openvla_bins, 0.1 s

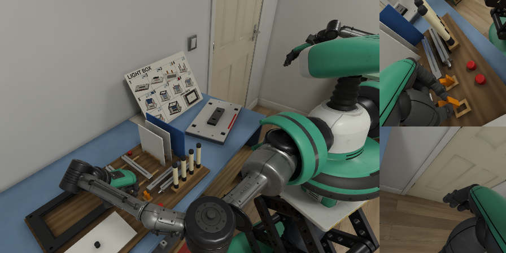R 518 -288 1071, 1 80 60, -48 -53 70, 96, tips 15 -12 123, 21 106 124, 4 106 125, -13 107 122, -28 104 102. L -187 229 689, 1 80 60, -65 46 -60, 0, tips 15 -37 124, 17 -56 125, 6 -45 63, -10 -42 56, -22 -42 51. Base. Camera 1554, -1 -80 -60

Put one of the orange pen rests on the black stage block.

128 128 128 128 128 128 255 128 128 128 128 128 128 128 128 128 128 128 128 128 128 128 129 118 122 128 128 128 0 128 128 128 128 128 128 128 128 128 128 128 128 128 128 128 128 128 128
